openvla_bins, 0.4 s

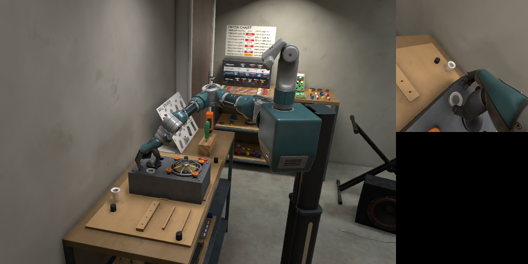R -220 154 1442, -2 93 37, -99 2 -11, 51, tips 15 16 124, 25 84 126, 6 79 126, -10 40 66, -21 39 59. Base. Camera 836, 2 -93 -37

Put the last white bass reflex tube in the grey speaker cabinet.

81 135 105 127 141 133 151 128 133 129 128 124 128 128 123 128 128 128 128 128 128 128 128 128 128
